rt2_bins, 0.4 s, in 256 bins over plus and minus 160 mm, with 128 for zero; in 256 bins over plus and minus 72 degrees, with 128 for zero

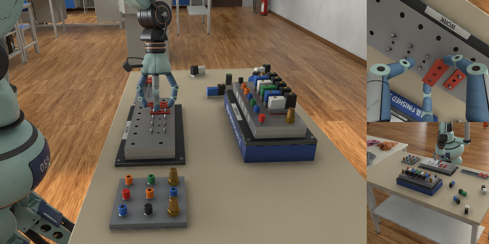R 377 102 907, -2 -21 -98, 6 98 -21, 62, tips 0 -35 146, 37 19 146, -36 19 147. Base. Camera 381 -812 1294, 7 89 -44, 100 -9 -2

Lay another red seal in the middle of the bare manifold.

0 131 105 120 128 128 128 169 128 128 128 128 128 128 128 128 128 128 128 128
